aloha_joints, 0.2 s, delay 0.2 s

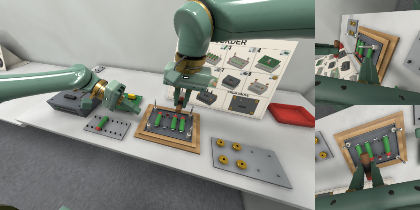R joints 139 8 -104 91 -89 98 -129, 496 17 949, 0 0 -100, 7 100 1, 17. L joints 116 73 -104 120 158 -55 35, 465 164 900, 0 -87 -50, 0 50 -87, 0. Torso joints 154. Base. Camera 235 22 1186, 68 19 -70, 27 -96 0
[2.028, 1.283, -1.814, 2.102, 2.753, -0.953, 0.619, 0.00, 2.431, 0.142, -1.814, 1.588, -1.555, 1.705, -2.248, 0.15, 0.154, 0.000, 0.000, 0.000]

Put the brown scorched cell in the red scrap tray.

[2.085, 1.349, -1.798, 2.082, 2.735, -1.135, 0.736, 0.06, 2.462, 0.355, -1.859, 1.737, -1.581, 1.710, -2.193, 0.09, 0.154, 0.000, 0.000, 0.000]
